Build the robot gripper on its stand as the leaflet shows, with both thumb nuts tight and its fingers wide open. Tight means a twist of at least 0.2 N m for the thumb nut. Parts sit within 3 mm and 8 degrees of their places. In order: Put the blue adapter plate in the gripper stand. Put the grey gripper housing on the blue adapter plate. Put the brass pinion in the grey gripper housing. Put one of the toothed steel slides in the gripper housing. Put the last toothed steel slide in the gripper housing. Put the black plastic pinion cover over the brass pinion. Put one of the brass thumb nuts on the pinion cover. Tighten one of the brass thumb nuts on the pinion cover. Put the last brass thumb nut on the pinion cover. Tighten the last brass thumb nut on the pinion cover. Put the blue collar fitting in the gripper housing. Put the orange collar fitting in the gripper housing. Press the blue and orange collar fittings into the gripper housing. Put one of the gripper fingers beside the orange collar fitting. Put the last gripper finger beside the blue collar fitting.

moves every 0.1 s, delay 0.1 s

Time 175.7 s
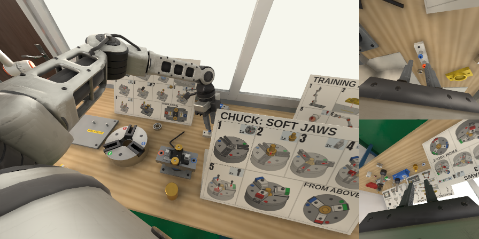C546 R618544238528582550413500549026e594538150 L533608349525594476569500573031e456532337 E529546

hold
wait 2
L500499499
hold
hold
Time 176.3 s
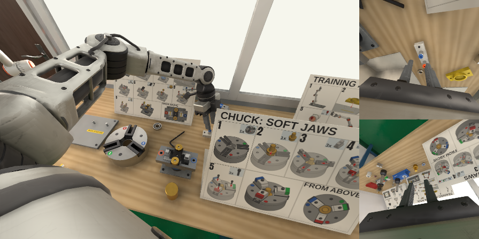C546 R618544238528582550413500549026e594538150 L533607348525594476568500573031e456532337 E529546

hold
L501508500
L501516500
L501518500
L500516501
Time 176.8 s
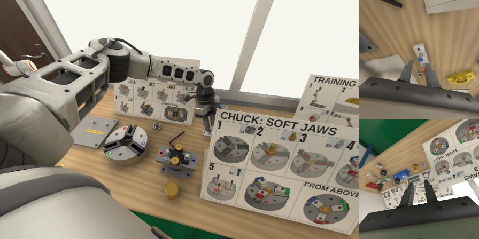C546 R618544238528582550413500549026e594538150 L533612348525594476569500573031e457534337 E529546

L500515500
L500514500
L500508500
hold
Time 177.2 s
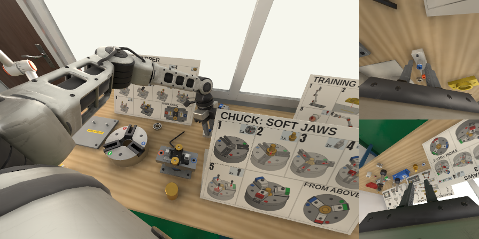C546 R618544238528582550413500549026e594538150 L533618348525594476568500573031e458538337 E529546

L500500500
hold
L500500500500501500469
hold
L500500500500500500500
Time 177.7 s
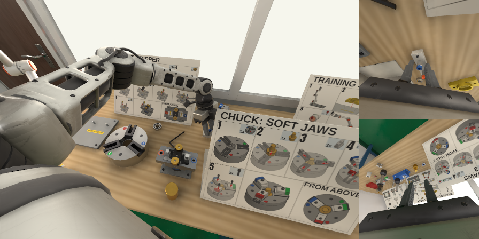C546 R618544238528582550413500549026e594538150 L533618349525594476569500572013e458538337 E529546

hold
hold
hold
L500496500
L500492500
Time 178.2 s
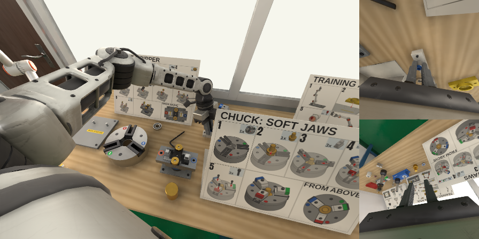C546 R618544238528582550413500549026e594538150 L533618349525594476569500572013e458538337 E529546

L500487500e499488501
L499481500e496484501
L497464499500499500500
L493449496500498500500
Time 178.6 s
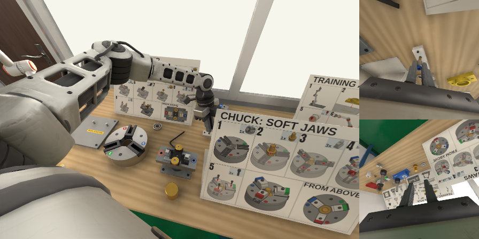C546 R618544238528582550413500549026e594538150 L533613349525594477569500573013e457534337 E529546

L487445493500496500500
L480451488499494500500e470471497
L467471482499490500500e457476493
L457491474499486501500
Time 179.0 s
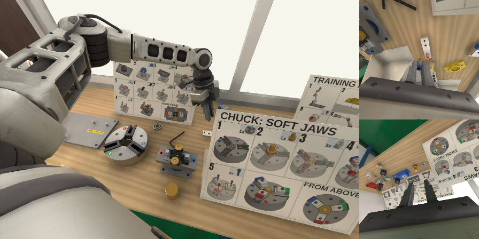C546 R618544238528582550413500549026e594538150 L528590345527594478564499577013e446522337 E529546

L460505464499484500500
L471511455500484500500
L487512448500484501500
L499513446499485501500e502495500
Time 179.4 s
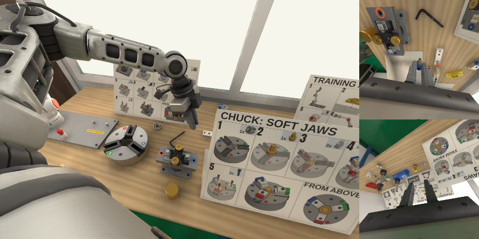C546 R618544238528582550413500549026e594538150 L511590330531594485545499590013e425518332 E529546

L503521454499488500500e513499505
L503526466499491500500
L502518481499495500500
L500506494
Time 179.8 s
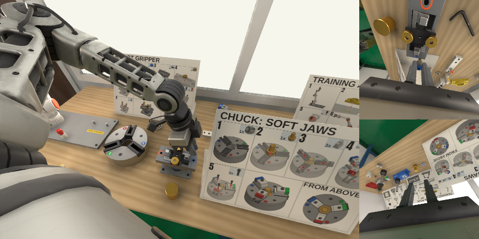C546 R618544238528582550413500549026e594538150 L511599310533594491527500596013e429519333 E529546

hold
hold
hold
hold
hold
